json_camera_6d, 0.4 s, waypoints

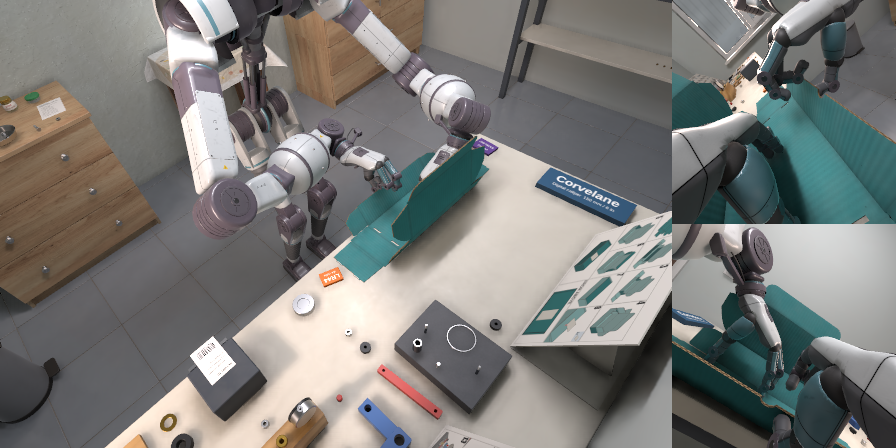R 158 -92 1167, 50 82 26, 46 1 -89, 23, tips 25 27 134, 25 87 135, 9 55 93. L 294 -72 1173, 19 71 68, 73 -56 38, 111, tips 20 7 153, 28 -124 154, 6 -126 155. Base. Camera 907, -10 -63 -77
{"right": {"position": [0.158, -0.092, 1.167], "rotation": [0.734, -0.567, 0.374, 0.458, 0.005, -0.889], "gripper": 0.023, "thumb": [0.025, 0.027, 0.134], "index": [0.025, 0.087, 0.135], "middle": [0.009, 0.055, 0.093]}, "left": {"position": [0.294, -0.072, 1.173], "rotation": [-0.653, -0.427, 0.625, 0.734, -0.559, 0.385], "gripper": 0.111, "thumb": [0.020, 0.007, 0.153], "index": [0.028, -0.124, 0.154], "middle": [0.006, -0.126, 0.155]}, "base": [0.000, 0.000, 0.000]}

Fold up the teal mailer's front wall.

{"right": {"position": [0.165, -0.071, 1.133], "rotation": [0.727, -0.578, 0.371, 0.462, 0.013, -0.887], "gripper": 0.007, "thumb": [0.024, 0.032, 0.132], "index": [0.025, 0.088, 0.135], "middle": [0.009, 0.055, 0.093]}, "left": {"position": [0.296, -0.064, 1.184], "rotation": [-0.651, -0.435, 0.622, 0.733, -0.574, 0.366], "gripper": 0.096, "thumb": [0.021, 0.004, 0.154], "index": [0.030, -0.121, 0.155], "middle": [0.005, -0.127, 0.155]}, "base": [0.000, 0.000, 0.000]}
